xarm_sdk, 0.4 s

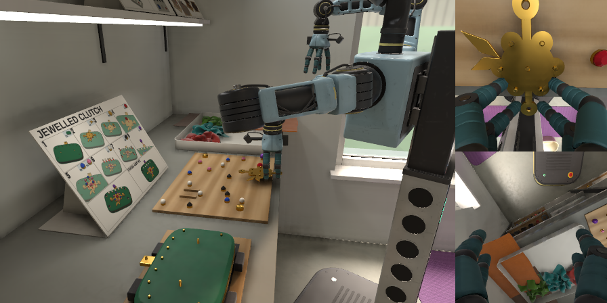R 365 -248 327, 0 0 -100, 0 100 0, 112, tips 19 -66 131, 19 66 131, -19 66 131, -19 -66 131. L 303 173 40, -5 -3 -100, 48 -88 0, 48, tips 19 28 131, 19 -36 132, -19 -21 132, -19 16 132. Base. Camera -167 1001 476, 58 -73 -36, -78 -62 0
right.set_servo_cartesian([364.9, -248.4, 326.9, 179.9, -0.1, -180.0])
right.set_gripper_position(850)
right.move_thumb(18.6, -65.8, 131.2)
right.move_index(18.6, 65.7, 131.2)
right.move_middle(-18.6, 65.7, 131.2)
right.move_ring(-18.6, -65.7, 131.2)
left.set_servo_cartesian([303.4, 172.6, 40.4, 179.9, 3.1, 28.7])
left.set_gripper_position(362)
left.move_thumb(18.7, 28.2, 131.4)
left.move_index(18.6, -35.6, 132.2)
left.move_middle(-18.6, -21.2, 132.5)
left.move_ring(-18.6, 15.9, 132.3)
base.move(0.0, 0.0, 0.0)

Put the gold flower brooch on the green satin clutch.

right.set_servo_cartesian([365.0, -248.5, 326.9, 179.9, -0.1, -180.0])
left.set_servo_cartesian([306.8, 175.1, 41.7, 180.0, 3.0, 29.0])
left.set_gripper_position(248)
left.move_thumb(18.6, 23.0, 130.5)
left.move_index(18.6, -29.7, 131.6)
left.move_middle(-18.6, -17.0, 130.9)
left.move_ring(-18.6, 13.0, 131.4)
base.move(-0.1, 0.1, 0.0)
